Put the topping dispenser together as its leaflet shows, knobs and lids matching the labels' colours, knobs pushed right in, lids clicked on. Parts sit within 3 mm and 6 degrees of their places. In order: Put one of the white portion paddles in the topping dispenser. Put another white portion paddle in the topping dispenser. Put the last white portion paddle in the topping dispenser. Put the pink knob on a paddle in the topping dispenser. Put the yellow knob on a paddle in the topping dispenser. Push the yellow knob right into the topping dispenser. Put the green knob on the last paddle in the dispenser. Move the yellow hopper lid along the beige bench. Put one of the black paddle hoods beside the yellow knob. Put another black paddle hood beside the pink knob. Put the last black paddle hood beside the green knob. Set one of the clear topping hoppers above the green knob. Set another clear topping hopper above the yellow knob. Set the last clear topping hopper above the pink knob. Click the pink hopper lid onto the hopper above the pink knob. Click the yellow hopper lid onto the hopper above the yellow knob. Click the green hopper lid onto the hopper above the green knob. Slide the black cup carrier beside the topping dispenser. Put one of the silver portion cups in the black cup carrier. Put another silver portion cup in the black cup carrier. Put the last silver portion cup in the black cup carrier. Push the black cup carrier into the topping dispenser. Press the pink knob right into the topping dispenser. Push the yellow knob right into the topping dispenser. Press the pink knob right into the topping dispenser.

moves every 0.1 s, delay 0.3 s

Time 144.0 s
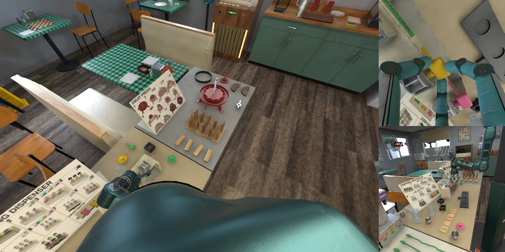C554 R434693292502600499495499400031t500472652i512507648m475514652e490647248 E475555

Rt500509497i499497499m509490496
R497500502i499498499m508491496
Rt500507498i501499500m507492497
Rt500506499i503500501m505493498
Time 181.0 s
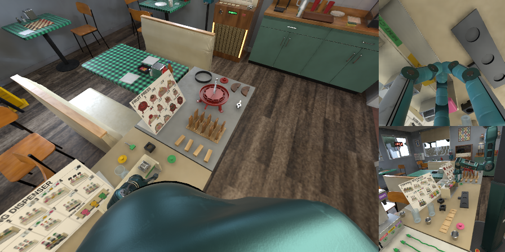C554 R442693288500600500498500400000t500494652i505503653m495503653e500647243 E475555

R497499501
R497499502
R497499502
R497500502t500528479i464479464m536479464
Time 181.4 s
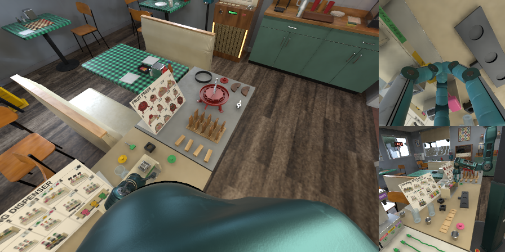C554 R440693289500600500498500400000t500494652i505503653m495503653e498647244 E475555

R497500501t500524483i468482470m532482470
R496500502t500527481i465480465m535480466
Rt500529478i462478460m537478461
R495501503t500531476i461477457m539478458
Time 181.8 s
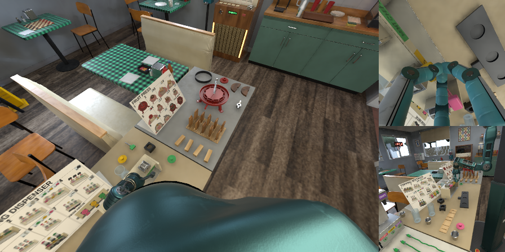C554 R439692290500600499498499400000t500496651i504502652m496502652e497648245 E475555

R494501503
hold
hold
hold
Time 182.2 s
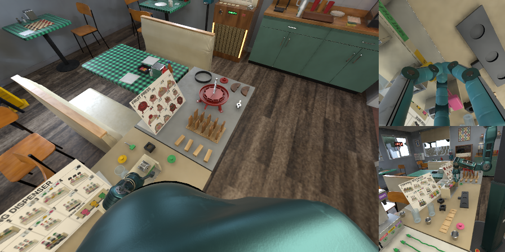C554 R438692290500600499498499400000t500496651i504502652m496502652e495648246 E475555

R497501502
R500501499
R504501496
R509501494
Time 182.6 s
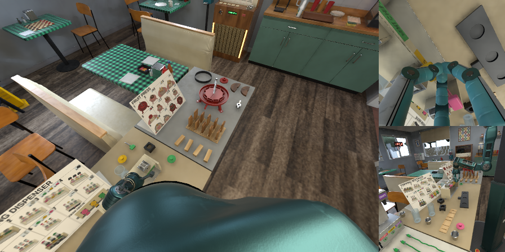C554 R438692290500600499498499400000t500496651i504502652m496502652e495648246 E475555

R511501494t500528479i464479463m536479463
R511501495t500531476i461478457m539478458
R506500497
hold
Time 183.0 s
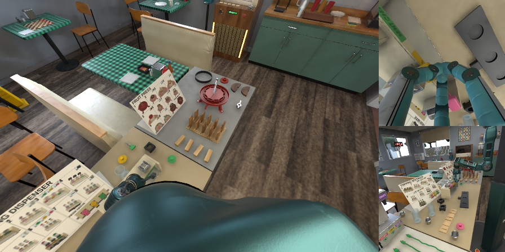C554 R441692288500600500498500400000t500496651i504502652m496502652e500647244 E475555

hold
hold
hold
Rt500526480i465480464m534480464
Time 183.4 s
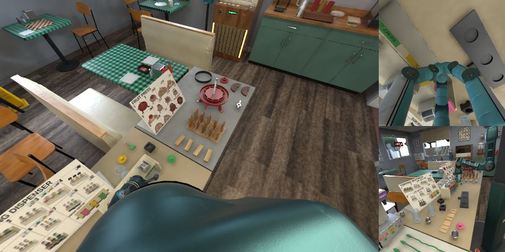C554 R443693287500600500498500400000t500496651i504502652m496502652e502647243 E475555

Rt500504493i487493486m513493486
Rt500477501i517510499m483510499
Rt500471502i528516501m472516501
Rt500472504i527515503
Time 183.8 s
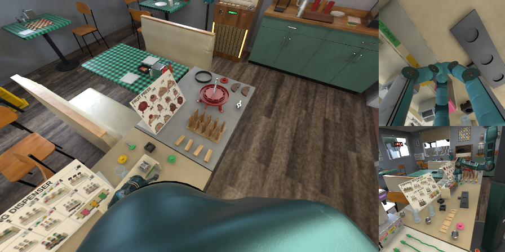C554 R443693287500600500498500400000t500495651i504502652m496502652e502647243 E475555

Rt500484501
Ri507504500m493504500
hold
Rt500499500
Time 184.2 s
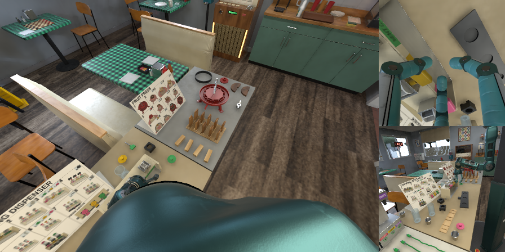C554 R443693287500600500498500400042t500470652i525514653m475514652e502647243 E475555

hold
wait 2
R497500501502500499500
R494501503505500497500t500499500i501501500m499500500
R490501504507500496500
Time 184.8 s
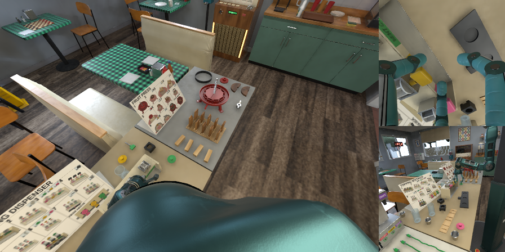C554 R443693287500600500498500400057t500463652i532518653m468518652e502647243 E475555

R488500504507500496500
R488499505505500497500
R491499505
R493499504
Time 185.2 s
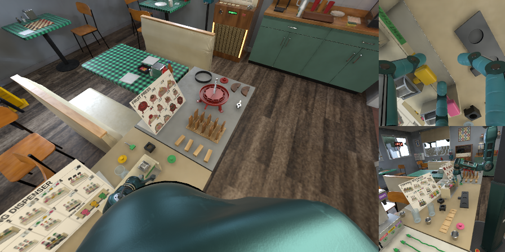C554 R440693288504600507498507400058t500462652i533519653m468519652e499647244 E475555

R494500504
R495500503
R496500502
hold
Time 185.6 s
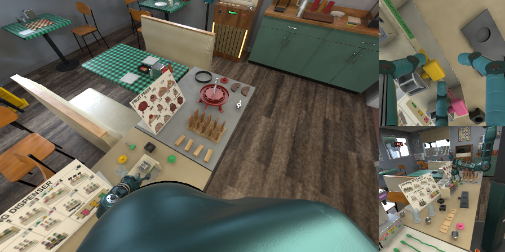C554 R436693290506599510499510401059t500462652i533519653m468519652e495648246 E475555

R499499501
hold
hold
Rt500502500i498499500m502499500
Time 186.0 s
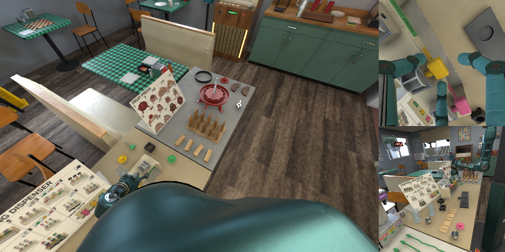C554 R435693291506599510499510401059t500462652i533519653m468519652e493648247 E475555

Rt500504500i494497499m505497499
R501501500t500501500i498499500m501499500
Rt500504499i493496498m506496498
Rt500499500i501501500m499501500
Rt500502500i499500500m501499500
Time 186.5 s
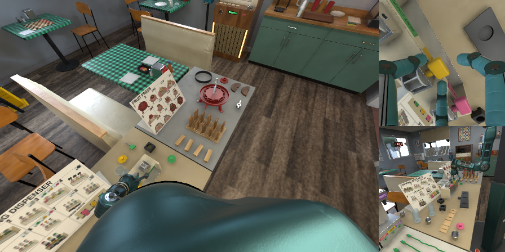C554 R435692291506599510499510401053t500465652i530517652m470517652e493648247 E475555

Ri498499500m502499500
R501501501t500507498i490494497m509495497
Rt500501500i498499500m501499500
Ri503501501m498501501
Rt500498501m496502502
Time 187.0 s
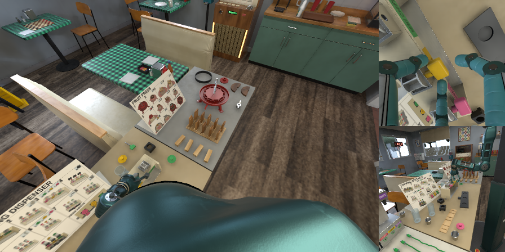C554 R435693291506599510499510401048t500467652i528516652m472516652e493648247 E475555

Rt500501500i498499500m502499500
Rt500507498i490494497m509495497
Rt500501500i500500501m501500500
Rt500503499i497498499m504498499
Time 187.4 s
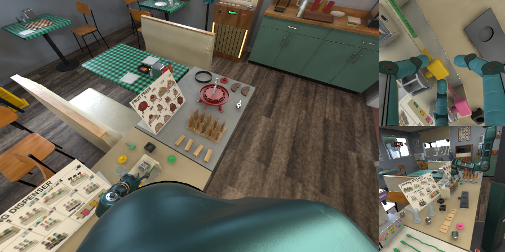C554 R435693291506599510499510401047t500467652i527516652m472516652e493648247 E475555

Rt500506498i495497498m508495497
Rt500506498i494497497m508495497
Rt500504499i497498499m506497498
Rt500506499i497499500m508495498
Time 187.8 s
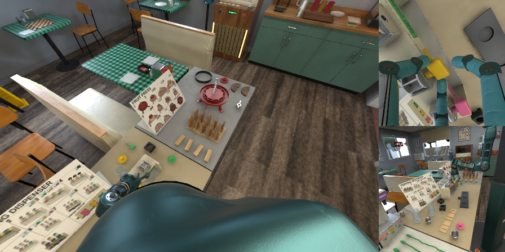C554 R435693291506599510499510401041t500469652i523513652m475515652e493648247 E475555

Rt500510498i494497498m512493496
Rt500510497
Rt500512497i494497498m513492495
hold
Ri498499499
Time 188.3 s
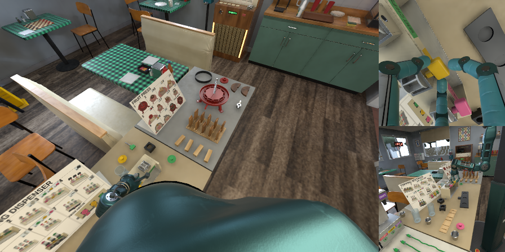C554 R435693291506599510499510401035t500470652i517510649m476514652e493648247 E475555

hold
hold
R501500500
Rt500510496i499500500
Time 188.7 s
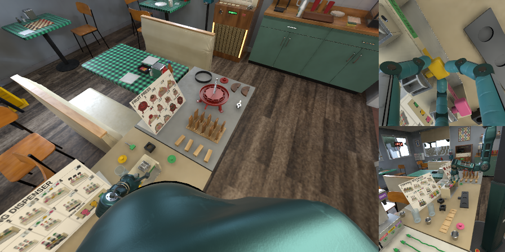C554 R435693291506599510499510401031t500471652i512507648m476514652e493648247 E475555

hold
R501500499
hold
R501500499
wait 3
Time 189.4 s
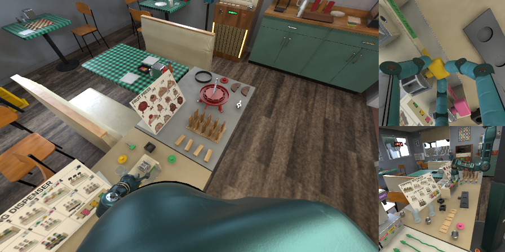C554 R436693291506599510499510401031t500471652i512507648m476514652e493648246 E475555

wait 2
R500500500499500501500
R500499500497500502500
R501499500495500503500
R501500501495500503500
R500500501495500503500
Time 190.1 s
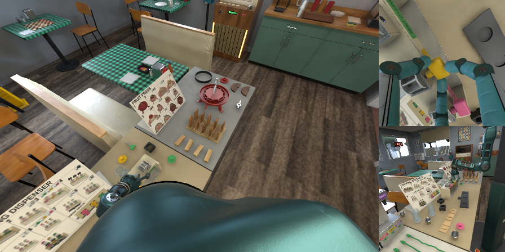C554 R436693291505599510499510400031t500471652i512507648m476514652e494648246 E475555

R500499501494500503500
R500499502494500504500
R499500502495500503500
R499500501497500502500
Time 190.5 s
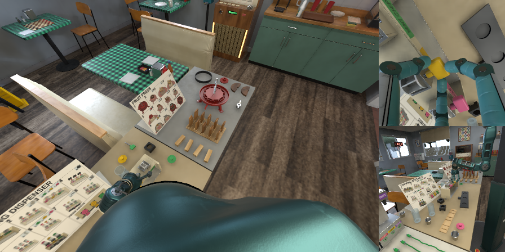C554 R436693291501600502498502400031t500471652i512507648m476514652e494648246 E475555

R499500501
R499500501
R498500501
R498500501
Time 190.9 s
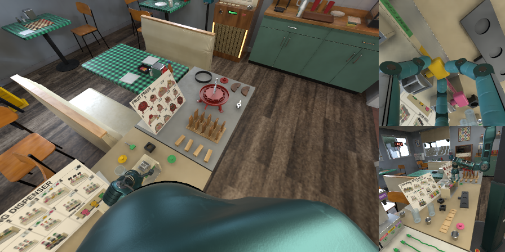C554 R436693291497600495498495400031t500471652i512507648m476514652e494648246 E475555

R498500502
hold
R498500502
hold
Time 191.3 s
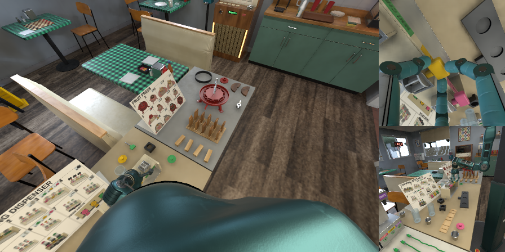C554 R435693292497600495498495400031t500471652i512507648m476514652e493648247 E475555

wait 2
R498499501
hold
R499500501
hold
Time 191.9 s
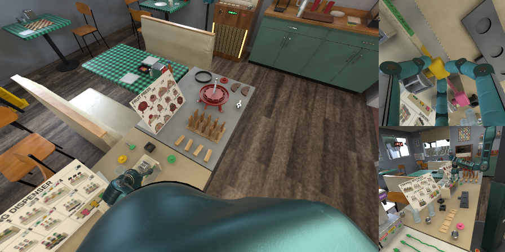C554 R435693292497600495498495400031t500471652i512507648m476514652e492648247 E475555

R500500500
hold
Rt500511496i498500500m513491495
Ri498500500m513491495
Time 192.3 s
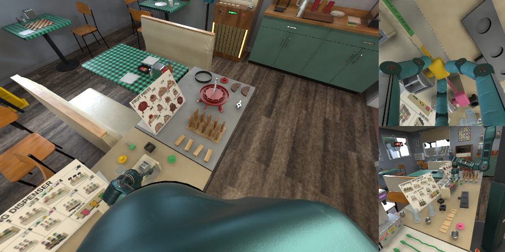C554 R435693292497600495498495400031t500471652i512507648m476514652e493648247 E475555

Ri498500500m513491495
Ri499501499m513491494
Ri499501499m513491494
Rt500508497i499501499m509494496
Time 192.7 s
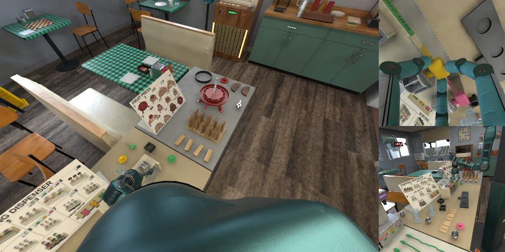C554 R435693292497600495498495400031t500471652i512507648m476514652e493648247 E475555

Rt500503499i499500500m503498499
Rt500499500i500500501m499500500
Rt500499500i501501501m499501500
Rt500498500i502501501m499501500
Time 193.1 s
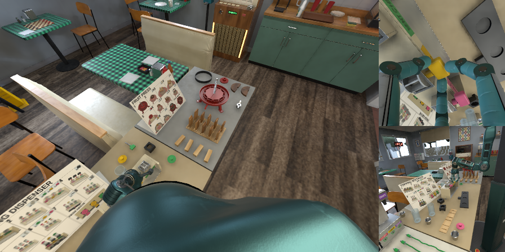C554 R435693292497600495498495400031t500471652i513507648m476514652e493648247 E475555

Rt500498500i503502500m498501500
Rt500495500i507504501m496502500
Rt500495500i512507502m496502500
Rt500497500i512507503m498501500
Rt500501500i510506503
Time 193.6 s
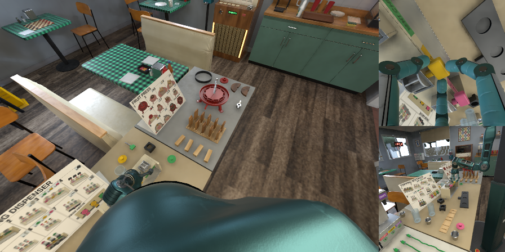C554 R435693292497600495498495400036t500468652i514508649m473515652e493648247 E475555

hold
hold
R500498500
R500494500
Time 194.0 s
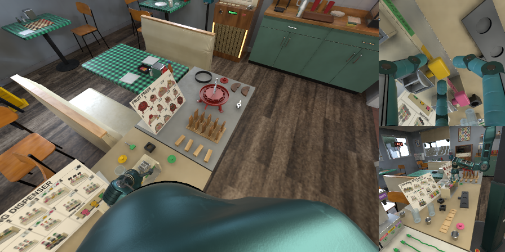C554 R435693292497600495498495400050t500464652i526515651m470517652e493648247 E475555

R501488500
R501482501t500499500i502501500m499500500
R498476506
R494471514t500498500i502501500m498501500
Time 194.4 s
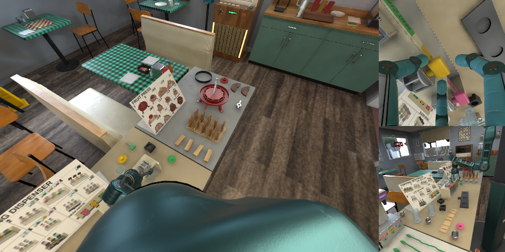C554 R435692292497600495498495400051t500466652i529517652m470517652e493648247 E475555

R491472525501500499500t500498500
R488476535t500497500i502501500m498501500
R484480542501500499500
R482483546502500498500t500497500i503502500m498501500
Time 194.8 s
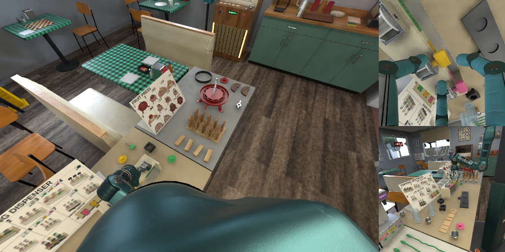C554 R434682295496600495498495400053t500465652i530518652m470518653e488647250 E475555

R481484548i502501500
R480484550502500499500t500498500i502501500m498501500
R478486550503500499500
R476489550t500499500i501501500m498501500
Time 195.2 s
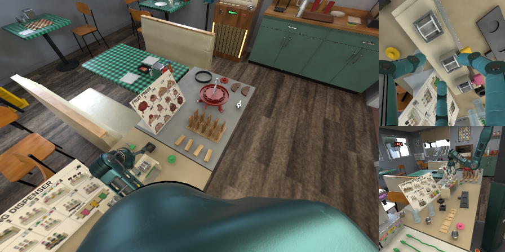C554 R428673312499600497498497400058t500462652i532519652m468519653e475644261 E475555

R475492549
R473494549
R472495549
R473496548t500499500
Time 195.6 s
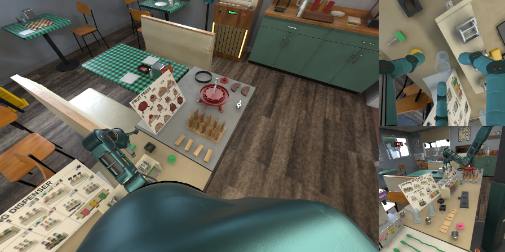C554 R419667334501600499498499400062t500460652i534520653m466520653e462635276 E475555

R476498543
R481500537
R488500525
R493500514
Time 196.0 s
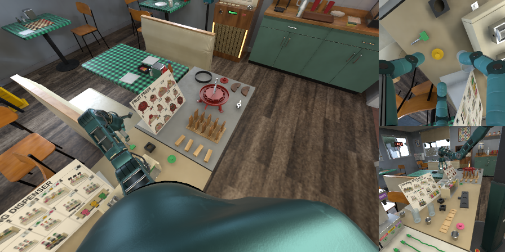C554 R407665355501600499498499400064t500460652i534520653m465520653e451620291 E475555

R497500506
hold
hold
hold
